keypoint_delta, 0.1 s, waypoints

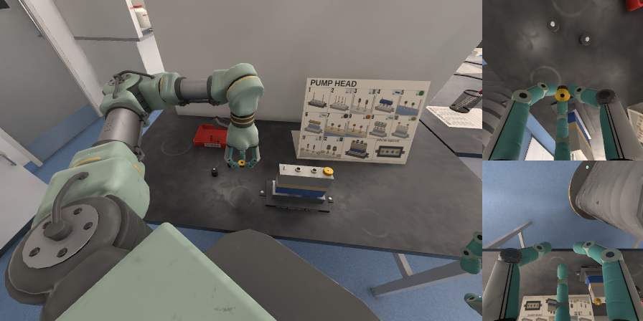R 344 299 38, 0 100 0, -80 0 60, 41, tips 0 -29 146, 24 14 146, -24 14 146. L 3 400 378, 0 100 0, 3 0 100, 19, tips 0 18 146, 16 -9 147, -13 -8 146. Base. Head 37 46. Camera 1331, 0 72 69, 100 0 0

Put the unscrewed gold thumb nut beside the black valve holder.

R501500500503501497496501502t500500500i500500500m500500500 L474559515516499478483499520t500494498i488506494m511505495 B501500501 E495499
